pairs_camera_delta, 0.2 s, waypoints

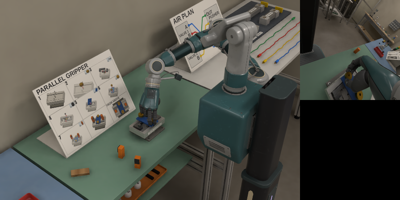R 14 82 1743, 0 80 59, -19 58 -79, 17, tips 15 31 124, 24 62 125, 7 63 125, -9 40 59, -21 40 53. Base. Camera 1162, 0 -81 -59

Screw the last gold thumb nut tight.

position x=+0 y=-1 z=+0 rotation rx=+0.0 ry=+17.5 rz=+13.2 grip=-15 thumb thumb_x=+3 thumb_y=+23 thumb_z=-8 index index_x=-2 index_y=-11 index_z=-4 middle middle_x=-1 middle_y=-14 middle_z=-6 ring ring_x=-1 ring_y=+1 ring_z=-2 little little_x=+0 little_y=+1 little_z=-2 | base forward=+0 left=+0 turn_left=+0.0
